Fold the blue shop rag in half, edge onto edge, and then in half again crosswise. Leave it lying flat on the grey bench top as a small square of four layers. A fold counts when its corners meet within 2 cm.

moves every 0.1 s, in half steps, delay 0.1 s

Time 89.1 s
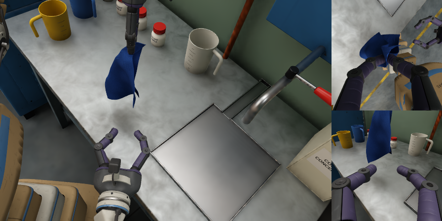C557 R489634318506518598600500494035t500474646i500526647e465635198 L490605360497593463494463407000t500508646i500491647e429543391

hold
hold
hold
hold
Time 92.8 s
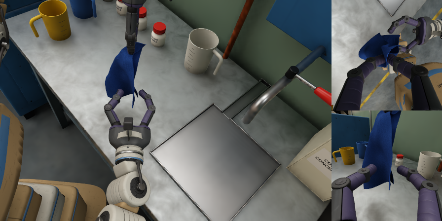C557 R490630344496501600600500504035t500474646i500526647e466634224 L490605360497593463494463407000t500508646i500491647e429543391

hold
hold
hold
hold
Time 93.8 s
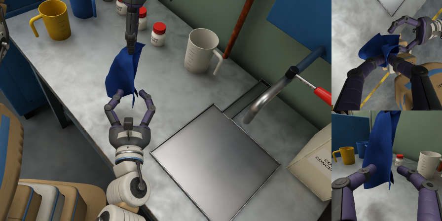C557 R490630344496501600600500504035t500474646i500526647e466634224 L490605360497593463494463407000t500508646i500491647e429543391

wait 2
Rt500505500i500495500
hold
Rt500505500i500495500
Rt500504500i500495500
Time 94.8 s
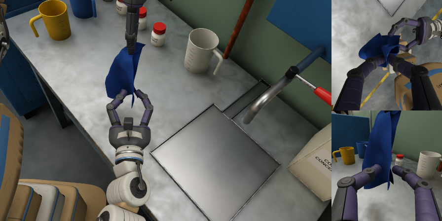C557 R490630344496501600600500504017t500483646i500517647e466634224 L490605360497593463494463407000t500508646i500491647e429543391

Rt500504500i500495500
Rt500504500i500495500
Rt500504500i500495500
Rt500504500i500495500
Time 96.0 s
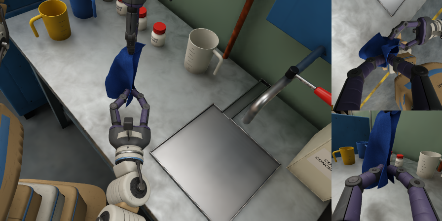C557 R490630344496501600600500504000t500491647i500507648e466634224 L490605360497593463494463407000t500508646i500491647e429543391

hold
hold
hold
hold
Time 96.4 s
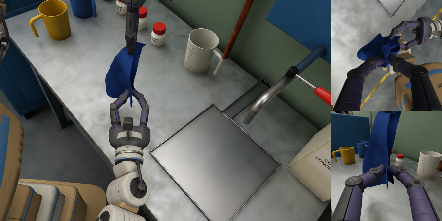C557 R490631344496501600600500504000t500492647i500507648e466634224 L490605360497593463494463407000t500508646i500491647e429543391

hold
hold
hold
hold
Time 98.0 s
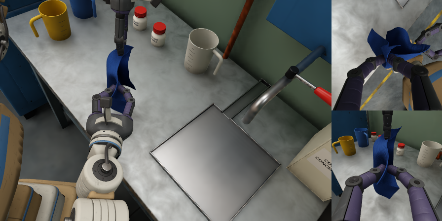C557 R481623341503526597600500497000t500493646i500507648e470625222 L482617368497593463494463407000t500508646i500491647e424549401

R478490495483504501500 L482518508
R484492497490502499500 L487510502
hold
hold
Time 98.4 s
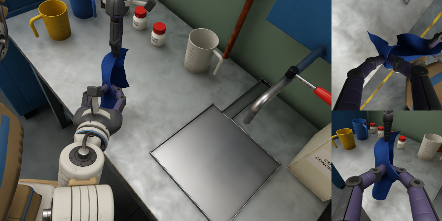C557 R478622341506535593600499494000t500493646i500507648e471619225 L479621370498593463494463407000t500508646i500491647e422552405

hold
hold
hold
hold
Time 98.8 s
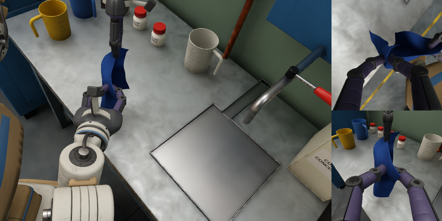C557 R478622341506535593600500494000t500493646i500507648e471619225 L480621370497593463494463407000t500508646i500491647e422552405

hold
hold
hold
hold
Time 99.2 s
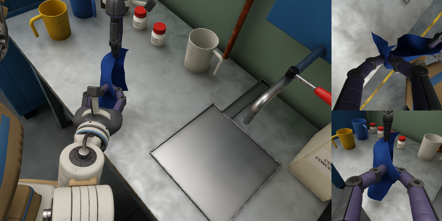C557 R478622341506535594600500494000t500493646i500507648e471619225 L479621370497593463494463407000t500508646i500491647e422552405

hold
hold
hold
hold
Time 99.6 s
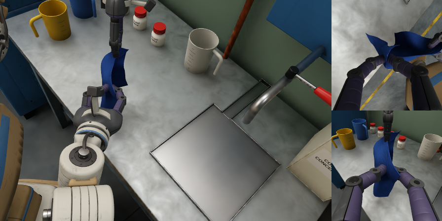C557 R478622341506535594600500494000t500493646i500507648e471619225 L479621370497593463494463407000t500508646i500491647e422552405

hold
hold
hold
hold
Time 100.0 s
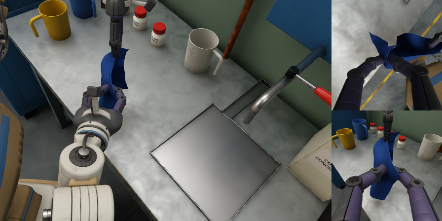C557 R478622341506535594600500494000t500493646i500507648e471619225 L479621370497593463494463407000t500508646i500491647e422552405

hold
hold
hold
hold
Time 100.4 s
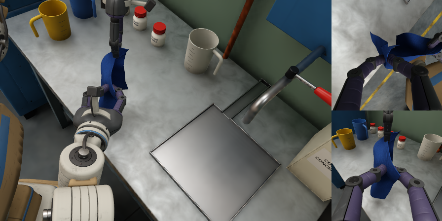C557 R478622341506535594600500494000t500493646i500507648e471619225 L479621370497593463494463407000t500508646i500491647e422552405

hold
hold
hold
hold
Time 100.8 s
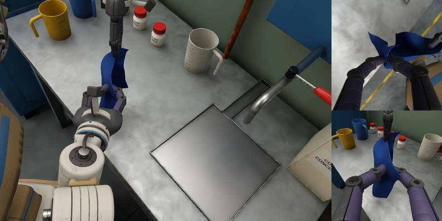C557 R478622341506535594600500494000t500493646i500507648e471619225 L479621370497593463494463407000t500508646i500491647e422552405

hold
hold
hold
hold
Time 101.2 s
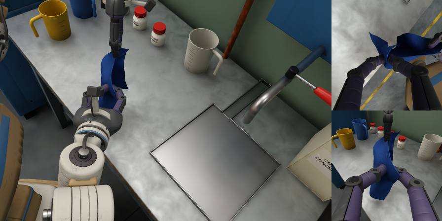C557 R478622341506535594600500494000t500493646i500507648e471619225 L479621370497593463494463407000t500508646i500491647e422552405

hold
hold
hold
hold
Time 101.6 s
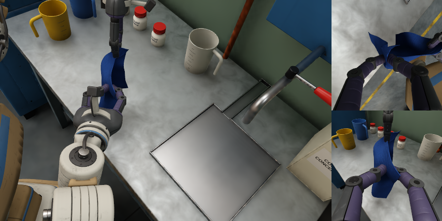C557 R478622341506535594600500494000t500493646i500507648e471619225 L479621370497593463494463407000t500508646i500491647e422552405

hold
hold
hold
hold
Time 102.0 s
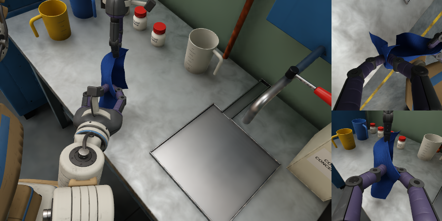C557 R478622341506535594600500494000t500493646i500507648e471619225 L479621370497593463494463407000t500508646i500491647e422552405

hold
hold
hold
hold
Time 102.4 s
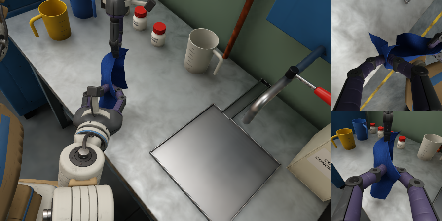C557 R478622341506535594600500494000t500493646i500507648e471619225 L479621370497593463494463407000t500508646i500491647e422552405

L498496499501496498500
R500496497497500500500 L501498498506480502500
R503496497493500502500 L501498498510464506500
R504496498493500502500 L503498497512458508500
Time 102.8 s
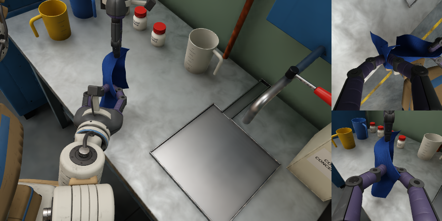C557 R478622341506536593600500494000t500493646i500507648e471619225 L480621370500594465504466406000t500508646i500491647e422552405

R505498497492500501500 L505498497513456506500
R508498497492500501500 L508500497515454507500
R508498497493500499500 L508500497515454507500
R510498498493500499500t500533478 L510500498513456506500
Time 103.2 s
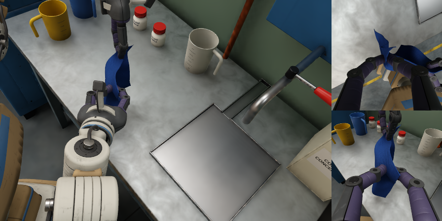C557 R480622341505542591600500494000t500493646i500507648e472614227 L482621370504597476538476411000t500507646i500491647e422551403

R510498498492500501500 L510500498512456508500
R510496498492500501500 L510500498512456508500
R508496497493500499500 L510498498513456506500e533496483
R508496497494500500500 L508498497513454506500e539502486
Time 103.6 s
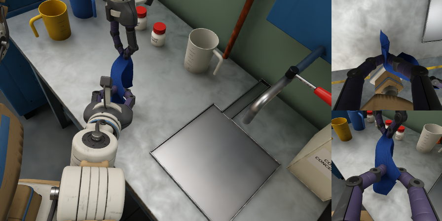C557 R483623341505548588600500494000t500493646i500507648e472609229 L485622371505599487567487427000t500507646i500491647e426547399

R507498498492500501500 L508500497513454509500
R505496497492500501500 L505500497513456509500
R503496497493500499500 L504498498513458506500
L501498498509474502500
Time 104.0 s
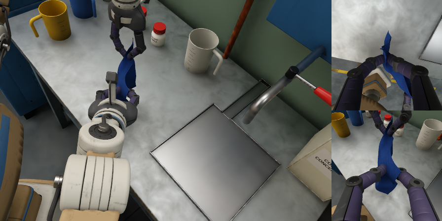C557 R485623340505553585600500494000t500493646i500507648e472605231 L487623371501600498588498453000t500507646i500491647e433546394

hold
L497498500500498500500
hold
hold
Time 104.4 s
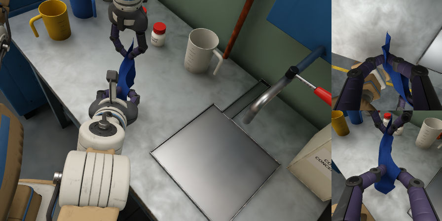C557 R485623341505554584600500494000t500493646i500507648e472604232 L487623371500600500592500460000t500507646i500491647e435545392

hold
L497496497
hold
hold
hold
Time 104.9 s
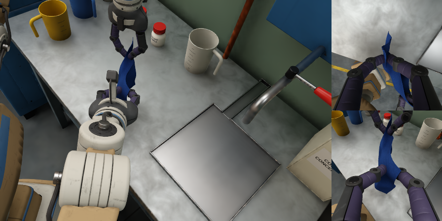C557 R485623341505554584600500494000t500493646i500507648e472604232 L487623371500600500592500460000t500507646i500491647e435545392

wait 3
R508498497501502490500 L507498498499500489500
R521498497500502479500 L518500497498500477500
R527498497501500474500 L525500498498500472500
R534500495501502474500 L531502498498500472500
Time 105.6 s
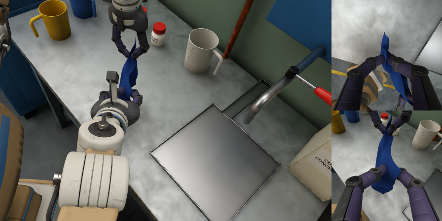C557 R488623341510553584599492493000t500493646i500507648e472603231 L489623371508600500591492460000t500507646i500491647e433546394

R538504496501502474500 L537504497498500472500
R539506497502502473500 L538506496499500473500
R535510496502502473500 L534510497499500473500
R530514496501500474500 L528516498498500472500
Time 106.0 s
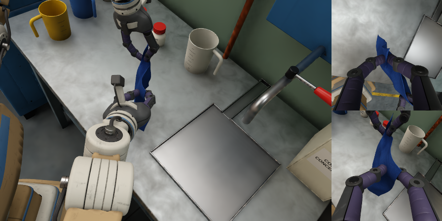C557 R496624340521550584596473492000t500493646i500507648e472605230 L498624370529596498588473460000t500507646i500491647e431550400

R521518497501500474500 L517518499498500472500
R511520496501502474500 L508518499499500473500
R501510496 L503510497499500483500
R497500497501500496500
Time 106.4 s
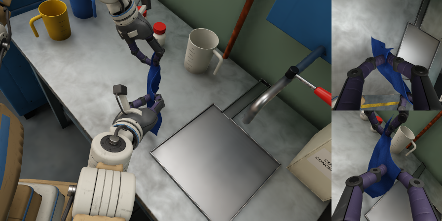C557 R502629340530544584589455492000t500493646i500507648e472609227 L504628370548588497580455460000t500507646i500492647e429556406

hold
hold
hold
hold
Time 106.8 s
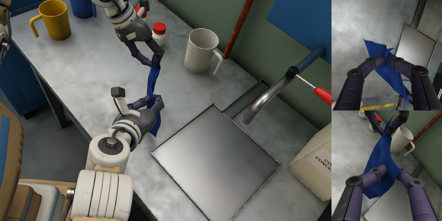C557 R502629340531544584588453492000t500493646i500507648e472609227 L504629370550587497579453460000t500507646i500492647e429557407

hold
hold
hold
hold
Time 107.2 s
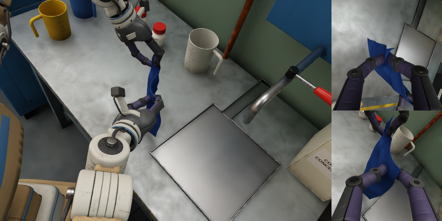C557 R502629340531544584588453492000t500493646i500507648e472609227 L504629370550587497579453460000t500507646i500492647e429557407

hold
hold
hold
hold
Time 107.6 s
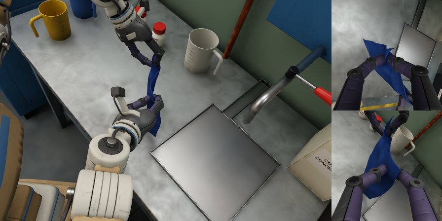C557 R502629340531544584588453492000t500493646i500507648e472609227 L504629370550587497579453460000t500507646i500492647e429557407

hold
hold
hold
hold
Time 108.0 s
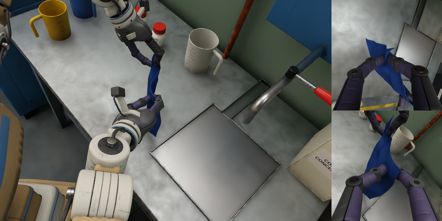C557 R502629340531544584588453492000t500493646i500507648e472609227 L504629370550587497579453460000t500507646i500492647e429557407

hold
hold
hold
hold
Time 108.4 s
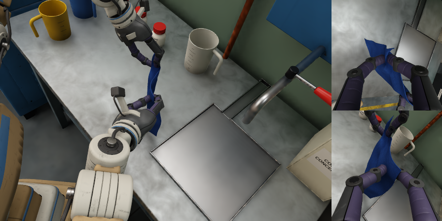C557 R502629340531544584588453492000t500493646i500507648e472609227 L504629370550587497579453460000t500507646i500492647e429557407

hold
R489510498501498498500 L486510501497502503500
R476524500503496500500 L476522503493504508500
R462532504502494501500 L465528507491504513500
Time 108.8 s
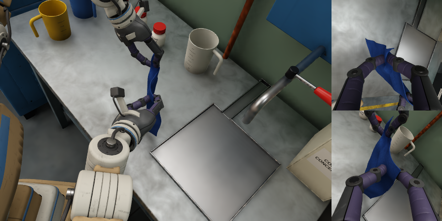C557 R501630340531543585588453492000t500493646i500507648e472611227 L503630370549587496579454460000t500507646i500492647e428558408

R452532506503494503500 L454532511488506516500
R444536507503494503500e494534498 L446536514487506518500e482558540
R437542509503494503500e492536501 L440542514487506518500e482568540
R436550510503494503500e489542501 L436548516487506518500
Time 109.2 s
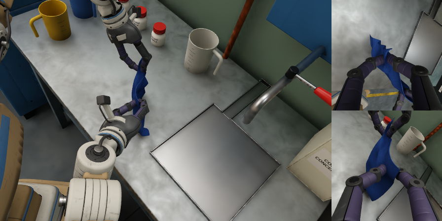C557 R492638342527542587589455495000t500493646i500507648e471618226 L494638372539591486582459461000t500507646i500492647e424568416

R436552510503494503500 L436550516487504515500e474588533
R447544507502494501500 L448542511490502512500e478572523
R459534504503496500500 L461534506491504511500e483552514
R466532503503496500500 L465532504492504509500e475518505
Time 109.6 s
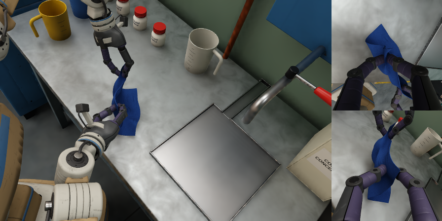C557 R479649345522541588590456498000t500493646i500507648e469627226 L481649375528593476585464461000t500507646i500492647e418587423

R466534503502496501500 L462536507492502509500e460478497
R456546505503496503500 L454548510488502511500
R451552508503494503500 L451552514488502508500
R455548506503494503500 L453548512490502499500
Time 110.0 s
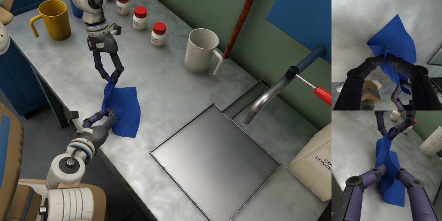C557 R471658346520540589590457499000t500493646i500507648e465634226 L473658376520592467586468462000t500507646i500492647e410585423

R462538504503494503500 L459538507492502491500
R470526501503494503500 L469526505492502488500
R482516500503496503500 L479516503494502489500
L489506501
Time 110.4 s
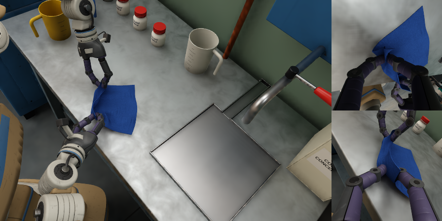C557 R462667348515539591591459503000t500493646i500507648e461641227 L464667378524589461584461463000t500507646i500492647e400579421

L496500499
hold
hold
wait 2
Re507488501
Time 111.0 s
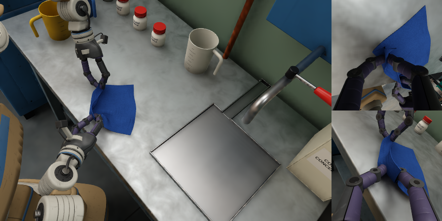C557 R462668348514538591591460503000t500493646i500507648e461642227 L463668379526588459583458463000t500507646i500492647e398579421

Re515476505
R497498497500498500500e516470506
R497490497500498506500e513474503 L498490499503500505500
R500476497500500518500e509484502 L501474496507498517500
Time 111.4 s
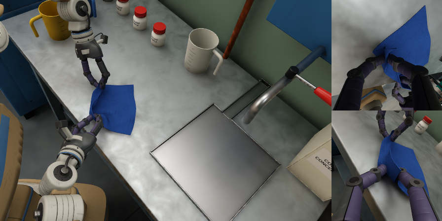C557 R462668348514538591591460503000t500493646i500507648e463638227 L463668379526588459583458463000t500507646i500492647e398579421

R504466495498502527500 L505464494511498528500
R509462492498502530500 L511462494512498529500
R511468494499502526500 L513468490512498523500
R511478494498502517500 L512476492510500516500e572554509
